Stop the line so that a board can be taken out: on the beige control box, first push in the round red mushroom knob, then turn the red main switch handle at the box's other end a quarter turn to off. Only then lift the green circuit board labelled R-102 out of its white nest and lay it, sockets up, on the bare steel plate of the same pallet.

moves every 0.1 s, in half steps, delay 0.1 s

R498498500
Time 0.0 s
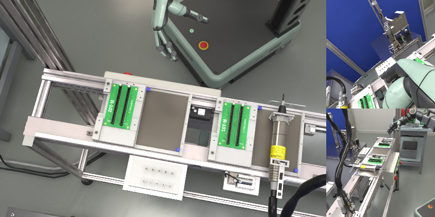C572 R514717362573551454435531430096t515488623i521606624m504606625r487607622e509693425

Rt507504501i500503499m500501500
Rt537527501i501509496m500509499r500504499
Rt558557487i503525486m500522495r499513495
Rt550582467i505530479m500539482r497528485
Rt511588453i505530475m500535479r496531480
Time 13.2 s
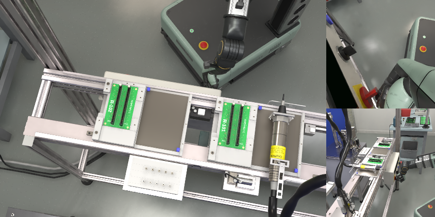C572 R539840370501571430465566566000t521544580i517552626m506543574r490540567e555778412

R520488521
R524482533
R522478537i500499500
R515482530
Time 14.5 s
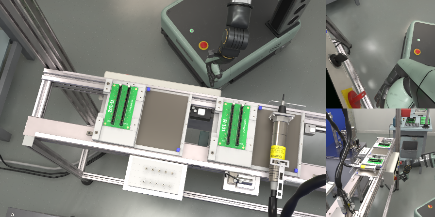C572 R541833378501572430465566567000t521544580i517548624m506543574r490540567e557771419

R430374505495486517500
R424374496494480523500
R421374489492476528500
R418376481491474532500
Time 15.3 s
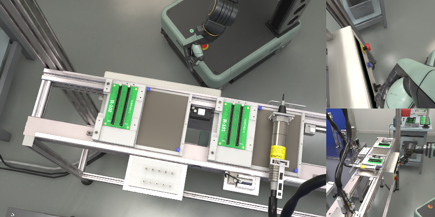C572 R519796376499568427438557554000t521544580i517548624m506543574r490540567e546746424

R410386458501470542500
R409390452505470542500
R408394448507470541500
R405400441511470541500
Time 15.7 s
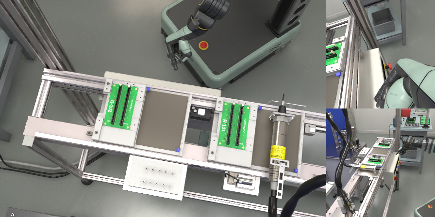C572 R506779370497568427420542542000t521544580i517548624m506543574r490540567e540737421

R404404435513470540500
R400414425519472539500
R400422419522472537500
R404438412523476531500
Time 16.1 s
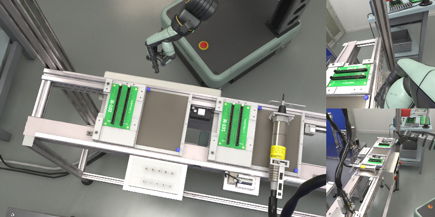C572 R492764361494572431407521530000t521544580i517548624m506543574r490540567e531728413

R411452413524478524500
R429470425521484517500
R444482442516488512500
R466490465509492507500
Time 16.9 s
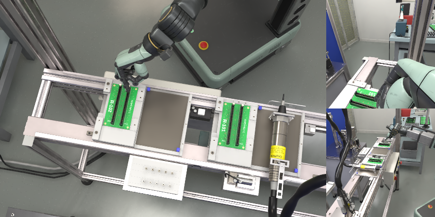C572 R474755344491582443401501517000t521544580i517548624m506543574r490540567e517720393

hold
hold
hold
Rt500500507i499509503
Rt498493527i497528505
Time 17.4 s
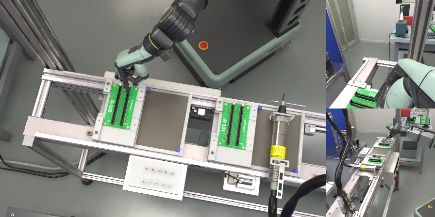C572 R474755344490582443401500517000t521544580i517548624m506543574r490540567e517720393

Rt496470542i497544502
Rt494447534i499548497
Rt496452517i500534495
Rt498471501
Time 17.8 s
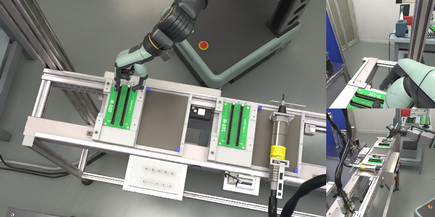C572 R474755344490582443401500517031t517518622i515586628m506543574r490540567e517720393

Rt499489498
hold
hold
hold
R489512496t500506501i500498500
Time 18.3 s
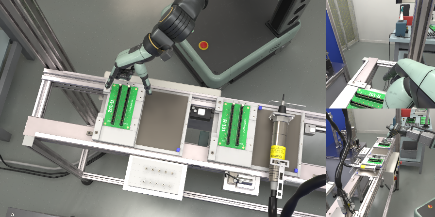C572 R474755344490582443401500517071t515488623i515605624m506543574r490540567e517720393

R482524489t500509501i500495501
R473538484t500511501i500492501
R470544481t500511500i500493500
R470546481500502498500t500511500i500494499
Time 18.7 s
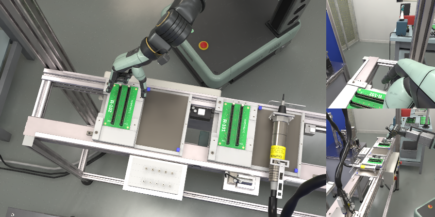C572 R471759342490582443401500517056t515498624i515595627m506543574r490540567e515723392

R472546480t500511500
R477544484t500506500i500495499
R484540486t500505500i500493500
R490536489t500504500i500490500
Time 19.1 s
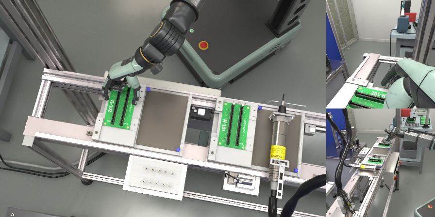C572 R467766339490582443402501518041t515510624i515588625m506543574r490540567e512728388

R494532491t500504500i500495500
R497526494t500503500i500496500
R497520496t501509499i501491499m500500499r500501499
R498512500t500499500i500499500m501500500
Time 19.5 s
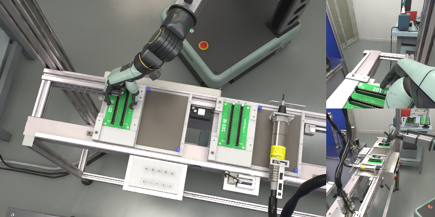C572 R467771338490582443402501518033t515514624i515581626m506543574r490540567e511733387

Rt500501500i500497500
Rt499505500i500494500m500500499r500500499
Rt499508499i500493499m500500497r500500497
Rt499505499i500495499
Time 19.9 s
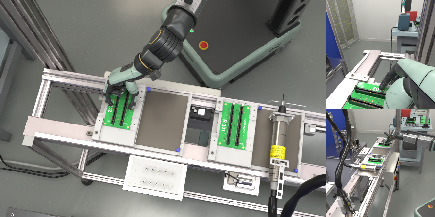C572 R467771338490582443402500518027t517518624i516576625m506543574r490541565e511734387

Rt498501500i499499500m500500497r500500497
Rt498502500i499496500m500500497r500500497
Rt499507499i500492499m500500497
Rt499509499i500490499m500500497r500500497
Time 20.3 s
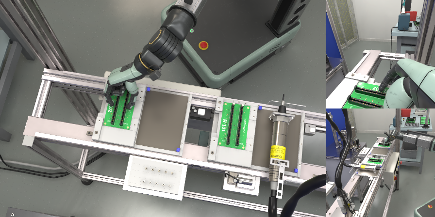C572 R467771338490582443402500518022t517521624i516573625m507543569r490541561e511734387

R500496500t499509499i500490499m500500497r500501497
R498486500t499509499i500492499m500500497
R498472498t499510498i500491498m500500497r500501498
R498456500r500501498
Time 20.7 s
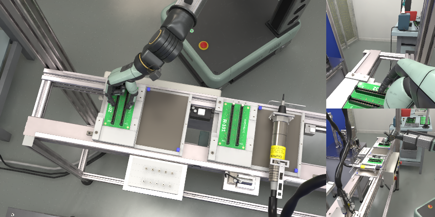C572 R467771338490582443402500518017t516524624i515568625m507544566r490542558e511734387

R498448500t501510498i501490498m500501498
R498448502t501510498r500501499
R498460500m500501499
Rm500501499
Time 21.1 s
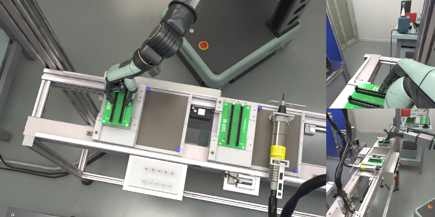C572 R467764338490582443402501518017t516524624i515568625m507544563r490543556e510728387

hold
hold
hold
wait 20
R517498495
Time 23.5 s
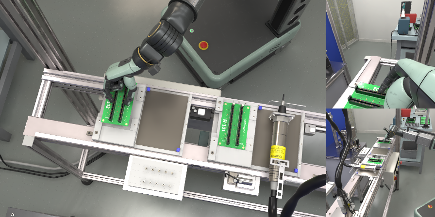C572 R467762338490582443402501518018t516524624i515568625m507545563r490543556e510726386

R539500490
R567502479
R587504473
R600504467
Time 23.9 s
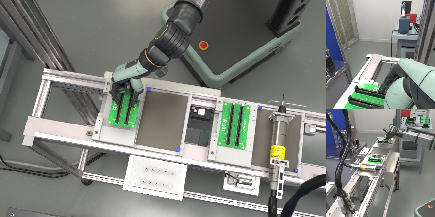C572 R473762336490582443402501518018t516524624i515568625m507545563r490543556e514726385

R606504466
R606508466500500500500
R600514469
R577530475
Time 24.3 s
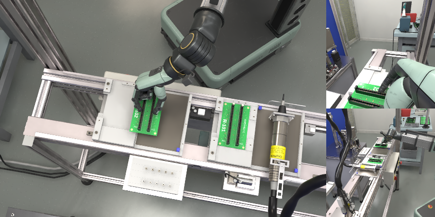C572 R489763331490582443402500518018t516524624i515568625m507545563r490543556e527727381

R550544484
R523554492
R510552498
R502540502500500500500
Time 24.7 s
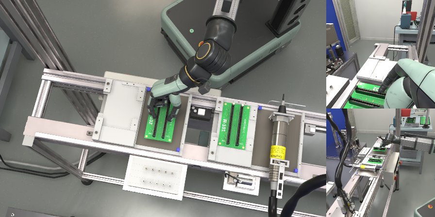C572 R497770328490582443402500518018t516524624i515568625m507545563r490543556e536731379

R500528502
R498514500
Ri502489497
hold
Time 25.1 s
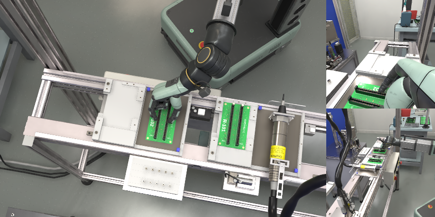C572 R497774328490582443402500518018t516524624i515568625m507545563r490543556e537736379

Rt501509499i501491498
Rt501508499i501493499
Rt501509498i501492498
Rt501510498i501490498
Rt501506499i501494499
Rt500502500i500498500
R498496502t500499500i500501500
R498484502
R498468502t500499500i500501500
R499448506t500499500i500501500
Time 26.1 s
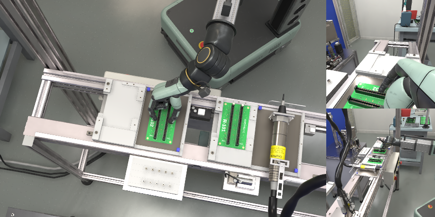C572 R497774328490582443402500518020t516522624i515569625m507545563r490543556e536736379

R500432514t500497500i500503500
R502416526t500494500i500507500m500499505r500498504
R506408536t500491500i500510500m500498507r500497506
R507402539t499489500i500511500m500498507r500497507
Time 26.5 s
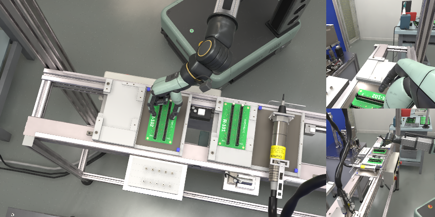C572 R498765329490582444402500518024t516519624i515573625m507545564r490542557e537729380

R507402541t499489500i500511500m500500506r500499506
R504414536t500489500i500511500m500500505
R503430530t500489500i500511500
R501456520t500488500i500511500
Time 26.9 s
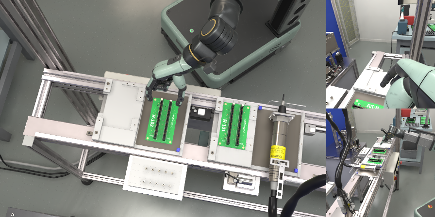C572 R499750335490582443402500518044t515506625i515587626m507543572r490540565e538717386

Rt500488499i500511499r500500501
Rt500489498i500510498
Ri500508498
Rt500496499
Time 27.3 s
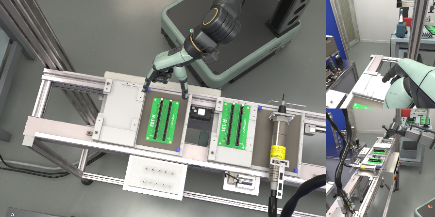C572 R499745338490582443402500518065t515492624i515601625m507543574r490540566e538712388

hold
hold
hold
hold
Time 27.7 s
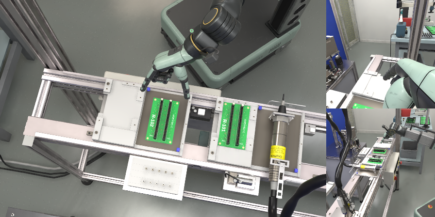C572 R499745338490582443402500518072t515488623i515606623m507543574r490540566e538712388

hold
hold
hold
hold
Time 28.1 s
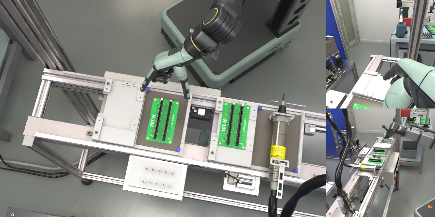C572 R499745338490582443402500518072t515488623i515606623m507543574r490540566e538712388

hold
hold
hold
hold
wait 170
done
